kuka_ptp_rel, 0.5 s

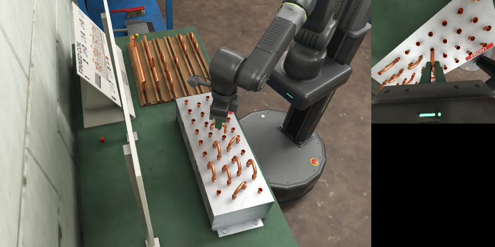R joints -18 39 73 0 68 -111, 602 110 186, -1 0 -100, -78 -63 1, 9. Torso joints 456. Base. Camera 1034 532 926, -37 -50 -78, -81 58 1

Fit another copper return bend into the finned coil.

PTP_REL {A1 0.04, A2 0.60, A3 0.63, A4 0.00, A5 -1.24, A6 -0.04}
GRIP(0.0)
